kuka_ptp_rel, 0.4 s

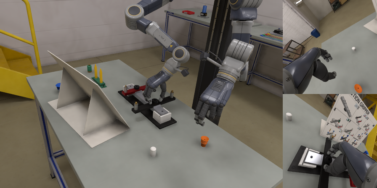R joints -11 61 -113 80 31 -86 126, 379 75 79, 0 0 -100, 97 -25 0, 37, tips 15 21 124, 24 73 126, 6 73 126, -10 41 63, -21 39 56. L joints 71 12 -37 109 18 -82 -15, 422 398 195, 0 0 -100, -97 -24 0, 44, tips 15 -17 124, 23 -76 126, 6 -76 125, -10 -40 66, -21 -39 59. Torso joints 770. Base. Camera 962 792 635, -50 -71 -50, -83 55 5

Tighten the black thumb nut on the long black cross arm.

R: PTP_REL {A1 11.69, A2 10.92, A3 -16.12, A4 9.60, A5 -11.39, A6 35.62, A7 -24.91}
R: GRIP(37.3)
R: SET_ring({ring_x 0.0, ring_y -0.4, ring_z 1.6})
R: SET_little({little_x -0.5, little_y 0.2, little_z 2.2})
L: PTP_REL {A1 -0.01, A2 0.12, A3 0.02, A4 0.06, A5 0.07, A6 -0.14, A7 0.06}
L: GRIP(44.6)
